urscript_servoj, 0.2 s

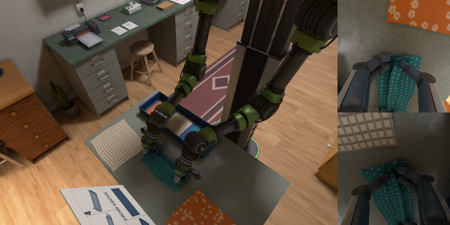R joints -14 14 78 -15 -55 -156, 605 -117 19, 0 -1 -100, -100 10 0, 15, tips 0 -16 145, 12 16 147, -12 16 146. L joints -17 12 80 -16 -51 -156, 602 89 19, 6 0 -100, 100 2 6, 16, tips 0 17 145, 12 -16 146, -12 -16 147. Torso joints 703. Base. Camera 866 350 950, -41 -49 -77, -71 70 -7
servoj([-0.2417, 0.2367, 1.3669, -0.2692, -0.9554, -2.7249]) # right
rq_move(225) # right
set_thumb([0.000, -0.016, 0.145]) # right
set_index([0.012, 0.016, 0.147]) # right
set_middle([-0.012, 0.016, 0.146]) # right
servoj([-0.2975, 0.2061, 1.3948, -0.2811, -0.8881, -2.7292]) # left
rq_move(224) # left
set_thumb([0.000, 0.017, 0.145]) # left
set_index([0.012, -0.016, 0.146]) # left
set_middle([-0.012, -0.016, 0.147]) # left
set_torso([0.703])
set_base([0.000, 0.000, 0.0000])

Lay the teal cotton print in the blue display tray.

servoj([-0.2406, 0.2399, 1.3562, -0.2670, -0.9525, -2.7261]) # right
rq_move(199) # right
set_thumb([0.000, -0.027, 0.146]) # right
set_index([0.012, 0.024, 0.147]) # right
set_middle([-0.012, 0.023, 0.147]) # right
servoj([-0.2972, 0.2084, 1.3850, -0.2821, -0.8820, -2.7267]) # left
rq_move(201) # left
set_thumb([0.000, 0.026, 0.145]) # left
set_index([0.012, -0.025, 0.147]) # left
set_middle([-0.012, -0.024, 0.147]) # left
